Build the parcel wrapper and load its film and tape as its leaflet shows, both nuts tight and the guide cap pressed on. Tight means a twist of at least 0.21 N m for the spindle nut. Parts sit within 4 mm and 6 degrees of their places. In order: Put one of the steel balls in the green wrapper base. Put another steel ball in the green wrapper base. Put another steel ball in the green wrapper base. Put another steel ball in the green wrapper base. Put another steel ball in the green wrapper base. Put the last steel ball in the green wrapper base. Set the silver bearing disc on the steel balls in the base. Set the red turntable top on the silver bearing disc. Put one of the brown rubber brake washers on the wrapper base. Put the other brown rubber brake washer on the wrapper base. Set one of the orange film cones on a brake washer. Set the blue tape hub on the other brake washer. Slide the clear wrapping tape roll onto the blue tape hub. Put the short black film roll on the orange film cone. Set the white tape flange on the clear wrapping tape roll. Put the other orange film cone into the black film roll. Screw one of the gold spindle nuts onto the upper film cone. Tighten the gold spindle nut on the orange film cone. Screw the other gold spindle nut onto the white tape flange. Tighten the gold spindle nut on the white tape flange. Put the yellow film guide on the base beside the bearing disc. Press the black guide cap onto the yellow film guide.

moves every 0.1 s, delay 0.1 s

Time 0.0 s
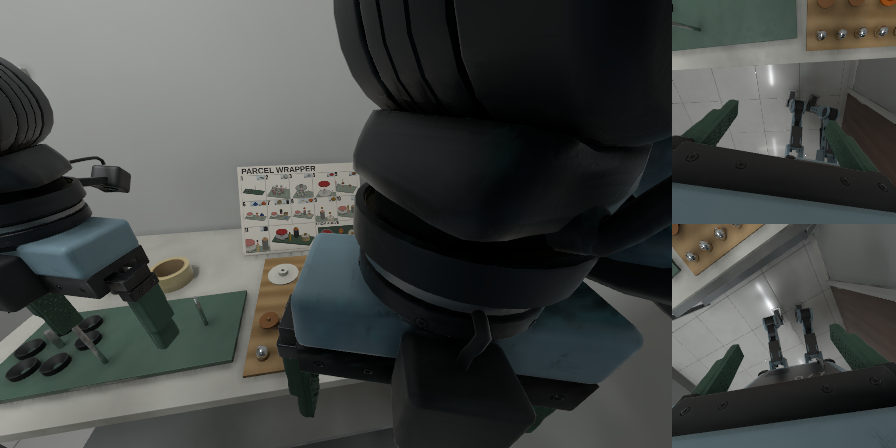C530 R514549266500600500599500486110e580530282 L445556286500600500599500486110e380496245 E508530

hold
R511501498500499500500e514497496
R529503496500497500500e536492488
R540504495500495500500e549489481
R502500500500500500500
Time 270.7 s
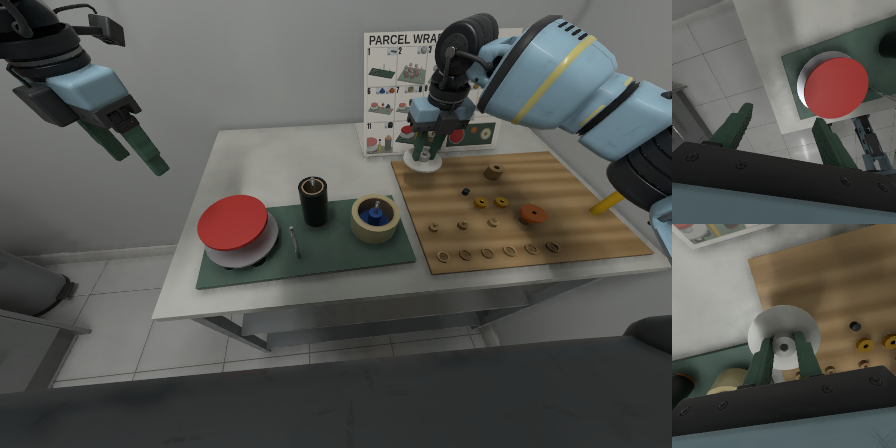C554 R553583356501600500599499510027e601539297 L428557318500600500592500460076e379524263 E495554

R481484478
R481486478500498500500
R480488479
R479490479500498501500
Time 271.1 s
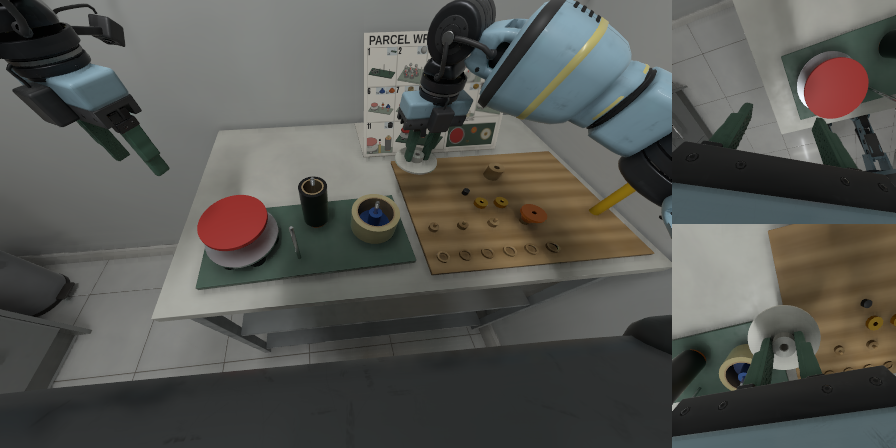C554 R545577347501600500599499513027e602536297 L428557318500600500592500460076e379524263 E495554

R478493477
R479496476499498500500e496495501
R480498476
R480500476500498500500
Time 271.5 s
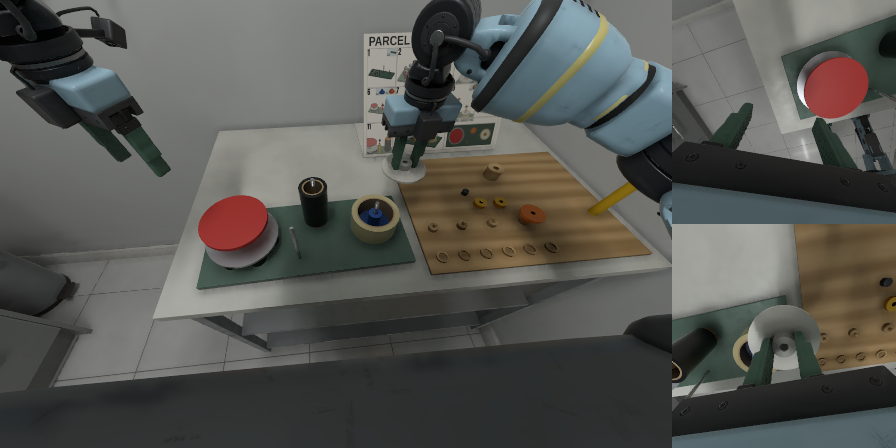C554 R536576337500600500599500515027e600536297 L428559319500600500592500460076e379525263 E495554

R480501476
R480500477500498500500
R481506478
R484512480
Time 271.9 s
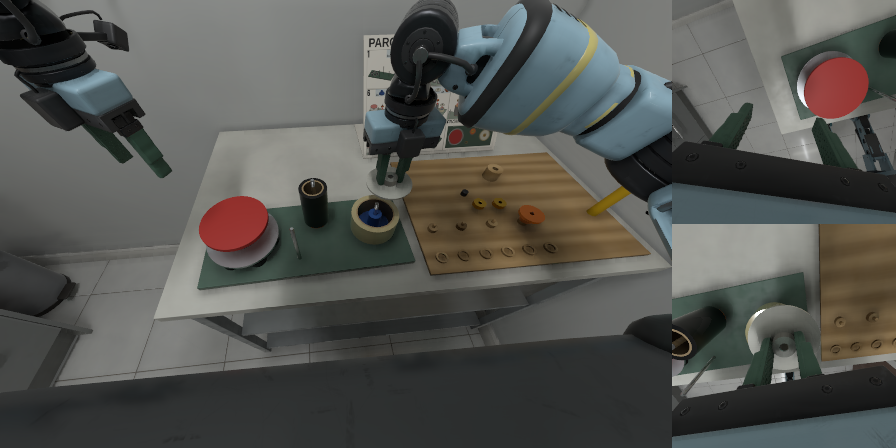C554 R527578327501600500598499518027e598537299 L428559319500600500592500460076e379525263 E495554

R490513486
R495511492
R498507497
hold
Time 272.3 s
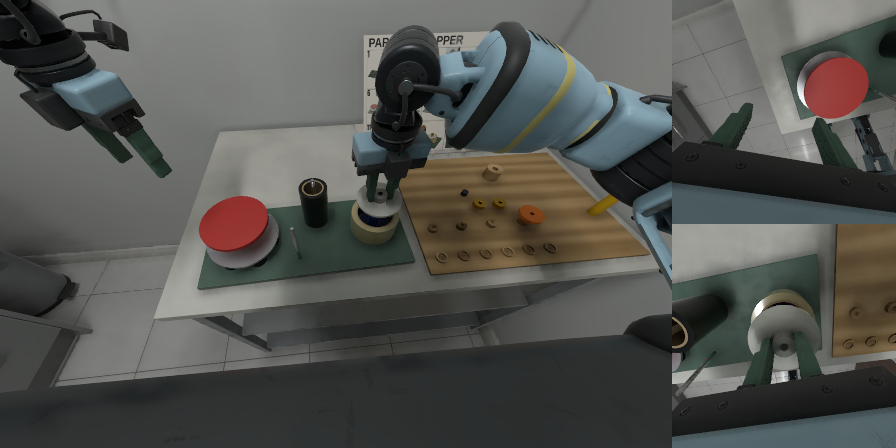C554 R525582323501600500598499518027e597540299 L428559319500600500592500460076e379525263 E495554

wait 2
R500500500
R499502500
R499503500
R499504501
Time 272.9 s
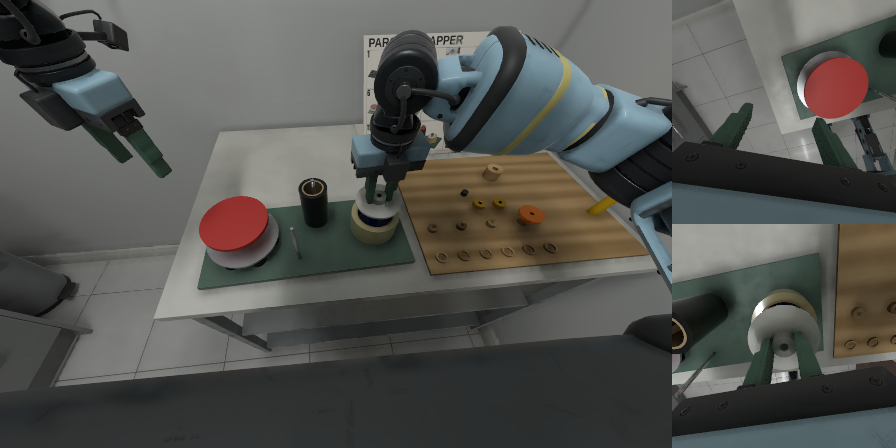C554 R524583323501600500598499518027e597540299 L428559319500600500592500460076e379525263 E495554

R500503500
R500503499
R501502500
R501502500
